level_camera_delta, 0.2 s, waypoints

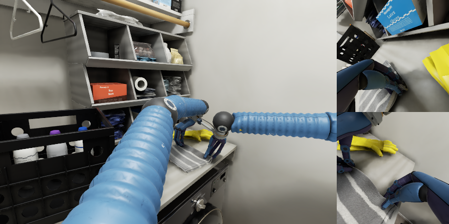R 214 410 772, -34 94 7, 61 17 77, 4, tips 15 22 145, 23 41 142, 9 41 142, -11 42 137. L 92 407 897, -2 100 -3, 91 3 41, 1, tips 13 -30 144, 24 -45 143, 5 -46 143, -10 -42 138. Camera 432, 1 24 97, 100 -5 0

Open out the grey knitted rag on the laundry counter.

R500500500500500500496t501509500i500511500m498511500r500512500 L500500500500500500499t503496500i499493498m500491498r500488500
